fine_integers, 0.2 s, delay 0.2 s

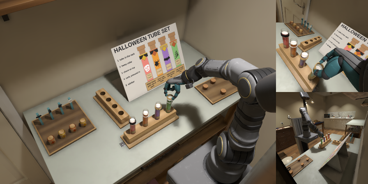R 418 -26 168, -13 29 -95, 96 26 -5, 14, tips 14 20 104, 13 56 105, 6 38 53. Base. Camera -69 493 960, 55 -39 -74, -57 -82 0
41805,-2556,16839,-17474,-22543,-2159,1434,1417,1998,10401,1347,5632,10541,556,3751,5257,0,0,0

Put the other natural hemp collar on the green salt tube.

41835,-2603,15601,-17483,-22552,-2163,32,1503,3698,9920,1574,3934,9912,557,3754,5248,7,-13,1
